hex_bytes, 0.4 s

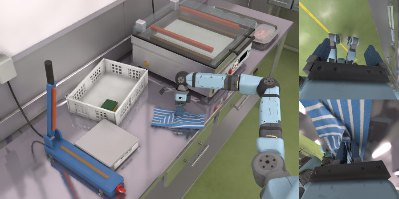R 162 1196 1256, -6 90 -44, 14 44 89, 15. L -30 1041 435, 0 100 0, -15 0 99, 94. Camera 2071, 1 66 75, 100 -1 0

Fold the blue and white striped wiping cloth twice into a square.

800800800800800800C64800800800800800800000
